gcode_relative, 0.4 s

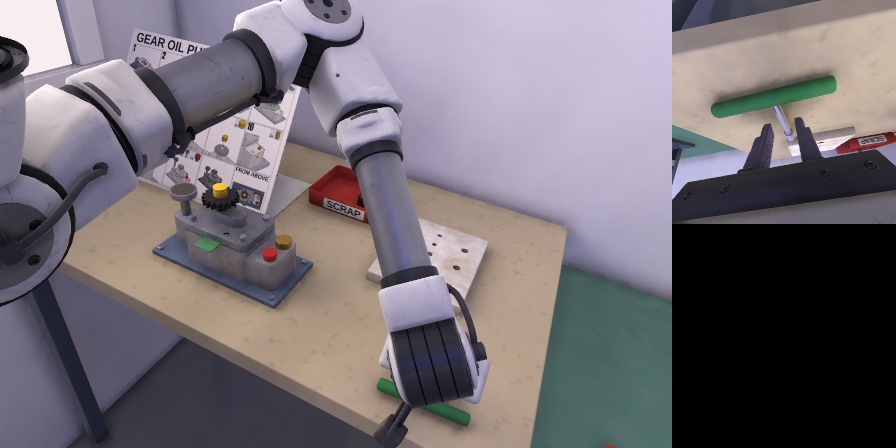R 539 -304 28, 64 4 -76, -6 100 0, 30. Base. Camera 124 -335 517, 74 34 -58, 46 -88 7

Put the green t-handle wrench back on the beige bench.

G91 G1 X-16.9 Y2.2 Z47.2 A0.2 B2.1 C0.5 S58.4
